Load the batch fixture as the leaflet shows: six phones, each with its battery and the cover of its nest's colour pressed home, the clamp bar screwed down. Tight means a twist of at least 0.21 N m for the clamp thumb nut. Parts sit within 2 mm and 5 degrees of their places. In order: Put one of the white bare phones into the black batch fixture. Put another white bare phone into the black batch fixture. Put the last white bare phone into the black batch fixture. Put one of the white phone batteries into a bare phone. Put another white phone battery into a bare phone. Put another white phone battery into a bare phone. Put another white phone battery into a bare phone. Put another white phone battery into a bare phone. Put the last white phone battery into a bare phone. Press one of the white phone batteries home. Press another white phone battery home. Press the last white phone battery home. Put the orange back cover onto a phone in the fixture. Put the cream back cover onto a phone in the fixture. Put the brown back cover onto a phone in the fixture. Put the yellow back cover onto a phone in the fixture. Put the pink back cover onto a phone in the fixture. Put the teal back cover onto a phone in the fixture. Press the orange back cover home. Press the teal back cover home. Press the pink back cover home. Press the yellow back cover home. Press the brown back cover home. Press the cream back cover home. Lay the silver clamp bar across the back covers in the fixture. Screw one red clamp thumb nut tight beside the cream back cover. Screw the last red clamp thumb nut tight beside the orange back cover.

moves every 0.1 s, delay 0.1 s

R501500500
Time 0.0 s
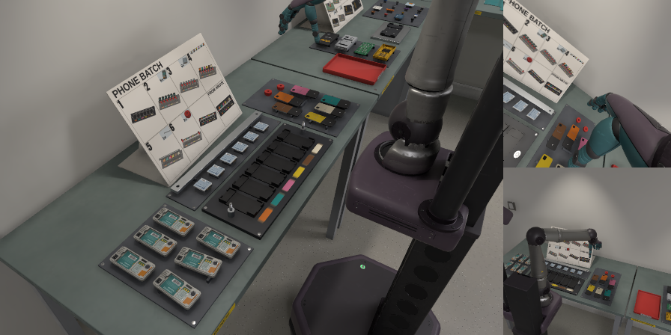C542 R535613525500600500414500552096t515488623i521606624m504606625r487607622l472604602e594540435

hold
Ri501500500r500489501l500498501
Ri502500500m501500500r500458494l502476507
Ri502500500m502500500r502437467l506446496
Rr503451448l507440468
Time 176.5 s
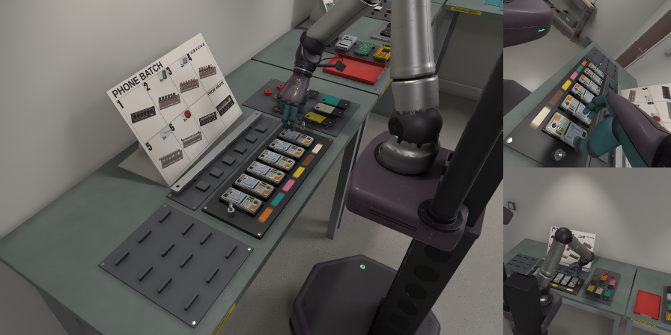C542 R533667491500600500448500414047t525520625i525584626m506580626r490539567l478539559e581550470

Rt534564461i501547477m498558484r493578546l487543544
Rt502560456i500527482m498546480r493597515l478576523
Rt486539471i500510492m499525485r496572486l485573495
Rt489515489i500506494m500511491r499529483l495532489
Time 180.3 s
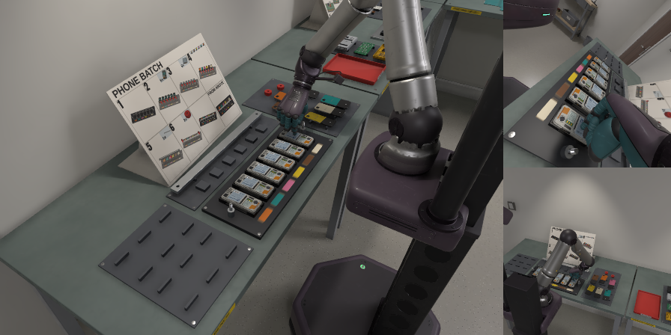C542 R534678492500600500449500414000t521544580i517547624m506544574r490540566l478539560e577555478

R499488497
R496488491i500498500
R493492484i501495499
R489496477
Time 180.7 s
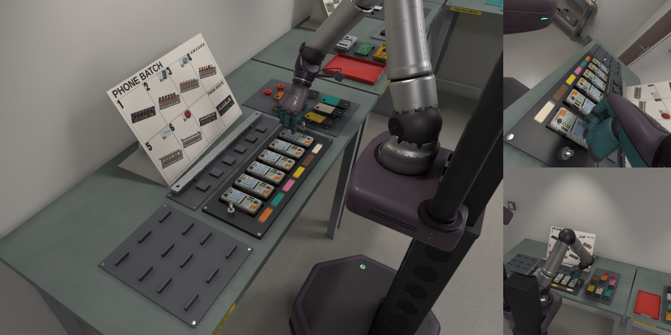C542 R533675491500600500448500414000t521544580i517552626m506544574r490540566l478539560e578553476

R485498471
R483499470
R484499472
R488501479
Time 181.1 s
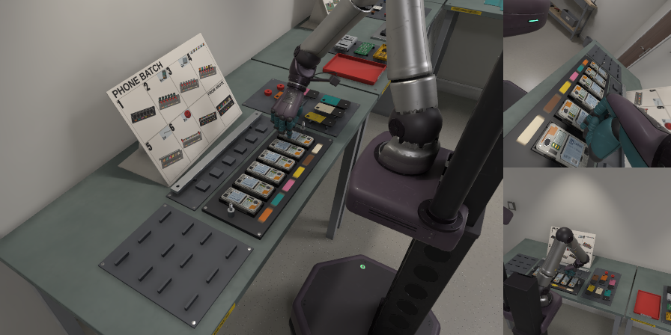C542 R528674482500600500448500414000t521544580i517548625m506544574r490540566l478539560e577552472

R493503487
R497504493
hold
hold
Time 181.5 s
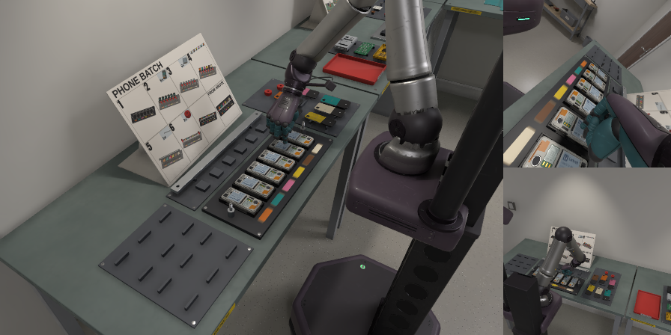C542 R526675477500600500448500414000t521544580i517548625m506544574r490540566l478539560e576551471

hold
R501500500
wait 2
R501502500
R501504500
R501506500
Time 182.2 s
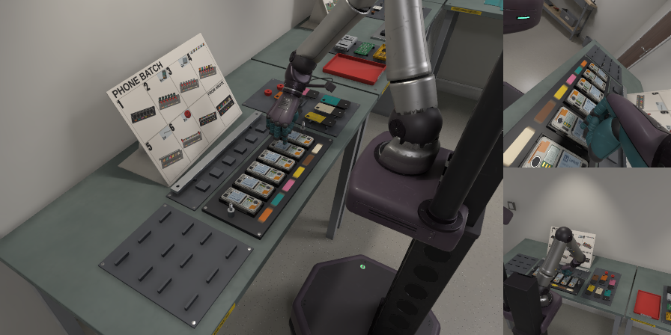C542 R526676477500600500448500414000t521544580i517548625m506544574r490540566l478539560e576552471

R501506500
R501506500
R501506499
hold
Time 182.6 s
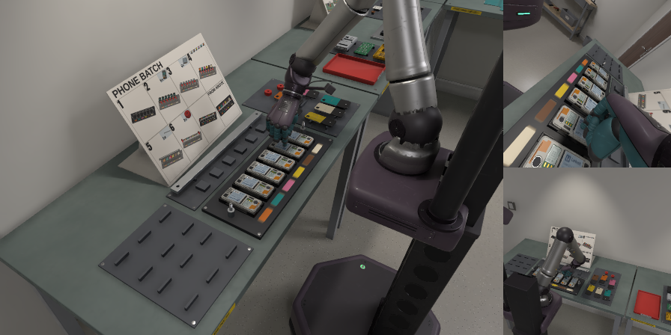C542 R526678477500600500448500414000t521544580i518548624m506544574r490540566l478539560e575553473

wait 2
Ri499502501
hold
Ri499503501
hold
Ri499504501
hold
Ri499504501
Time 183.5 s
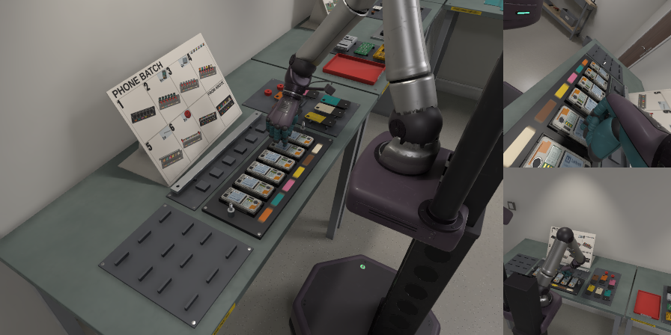C542 R526678477500600500448500414000t521544580i517546624m506544574r490540566l478539560e575553473

R501501500
R501496500
R501492499i499505502
R500487497
R498487491i500501500
R493490485
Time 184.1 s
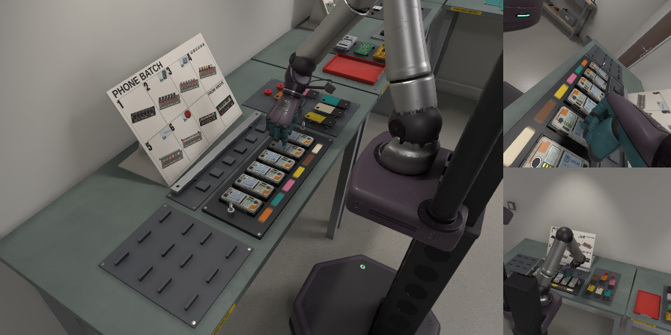C542 R525676477500600500448500414000t521544580i517550625m506544574r490540566l478539560e576552472

R488495478i500498500
R483498472i500498499
R483500471i500499500
R486502475
